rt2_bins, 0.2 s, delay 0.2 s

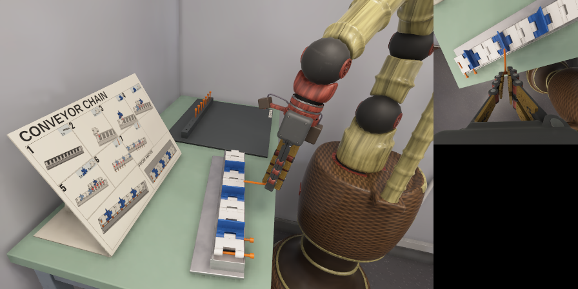R 313 426 122, 16 9 -98, -16 -98 -11, 8. Camera 310 915 485, 24 -83 -51, -95 -32 6

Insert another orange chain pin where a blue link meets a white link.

0 117 142 116 121 113 150 254
